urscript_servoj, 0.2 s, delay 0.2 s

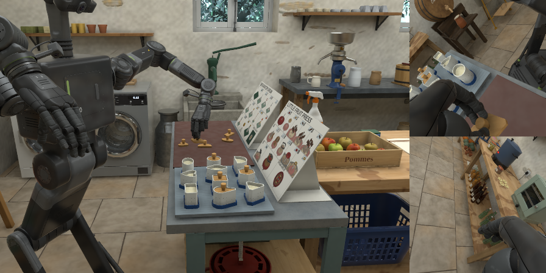R joints 138 85 -107 123 -93 84 -141, 369 -359 363, 0 0 -100, 100 0 0, 96, tips 15 -12 123, 21 106 124, 4 106 125, -13 107 122, -28 104 102. L joints 49 106 -78 101 137 -65 -106, 223 481 110, 0 0 -100, -15 99 0, 10, tips 15 -33 124, 24 -58 126, 6 -58 125, -10 -42 56, -22 -42 51. Torso joints 381. Base. Camera 902 -796 587, -43 85 -32, 89 45 0
servoj([2.4077, 1.4751, -1.8752, 2.1501, -1.6192, 1.4656, -2.4674]) # right
rq_move(0) # right
set_thumb([0.015, -0.012, 0.123]) # right
set_index([0.021, 0.106, 0.124]) # right
set_middle([0.004, 0.106, 0.125]) # right
set_ring([-0.013, 0.107, 0.122]) # right
set_little([-0.028, 0.104, 0.102]) # right
servoj([0.8638, 1.8463, -1.3663, 1.7674, 2.3900, -1.1353, -1.8496]) # left
rq_move(227) # left
set_thumb([0.015, -0.033, 0.124]) # left
set_index([0.024, -0.058, 0.126]) # left
set_middle([0.006, -0.058, 0.125]) # left
set_ring([-0.010, -0.042, 0.056]) # left
set_little([-0.022, -0.042, 0.051]) # left
set_torso([0.381])
set_base([0.000, 0.000, 0.0000])

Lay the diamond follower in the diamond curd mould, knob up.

servoj([0.8639, 1.7800, -1.1815, 1.9259, 2.2770, -0.9880, -1.3475]) # left
rq_move(255) # left
set_thumb([0.017, -0.041, 0.122]) # left
set_index([0.023, -0.053, 0.124]) # left
set_middle([0.006, -0.055, 0.123]) # left
